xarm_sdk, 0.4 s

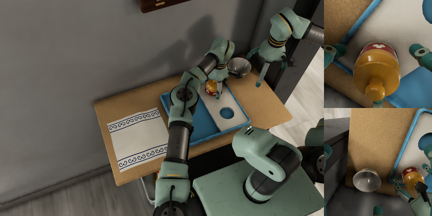R 456 -339 199, 6 -2 -100, 26 97 0, 142, tips 0 -82 147, 71 41 147, -71 41 147. L 544 -187 59, 4 -3 -100, -96 26 -5, 103, tips 0 60 147, 52 -30 146, -52 -30 146. Base. Camera -74 246 1006, 53 -15 -84, -35 -94 -5
right.set_servo_cartesian([456.2, -339.0, 199.5, -180.0, 3.8, 164.9])
right.set_gripper_position(850)
right.move_thumb(0.0, -81.8, 146.7)
right.move_index(70.7, 40.7, 146.7)
right.move_middle(-70.7, 40.8, 146.7)
left.set_servo_cartesian([543.9, -186.8, 58.5, -177.3, -1.0, -105.2])
left.set_gripper_position(618)
left.move_thumb(0.0, 59.8, 146.7)
left.move_index(51.6, -30.0, 146.4)
left.move_middle(-51.7, -29.6, 146.5)
base.move(0.0, 0.0, 0.0)

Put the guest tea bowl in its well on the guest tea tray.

right.move_middle(-70.7, 40.7, 146.8)
left.set_servo_cartesian([544.2, -185.7, 90.4, -177.3, -1.0, -104.7])
left.set_gripper_position(621)
left.move_thumb(0.0, 60.0, 146.6)
left.move_index(52.0, -30.2, 146.4)
left.move_middle(-52.1, -29.7, 146.4)
base.move(-0.1, -0.1, 0.0)
